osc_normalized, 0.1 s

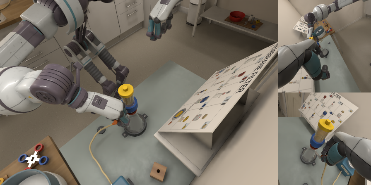R 603 -486 1015, -2 7 -100, 97 25 0, 5, tips 21 44 153, 30 66 153, 6 74 154. L 602 -121 1137, 0 1 -100, 18 98 1, 20, tips 24 -30 133, 25 -87 135, 9 -54 93. Camera 848 -641 1525, -37 47 -80, 86 51 -9

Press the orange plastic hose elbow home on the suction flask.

[-0.003, 0.001, 0.000, 0.000, 0.000, 0.000, 1.00, 0.000, 0.000, 0.000, 0.000, 0.000, 0.000, 0.000, 0.000, 0.000, 0.000, 0.000, 0.000, 0.000, 0.000, 0.000, 0.66, 0.000, 0.000, 0.000, 0.000, 0.000, 0.000, 0.000, 0.000, 0.000]
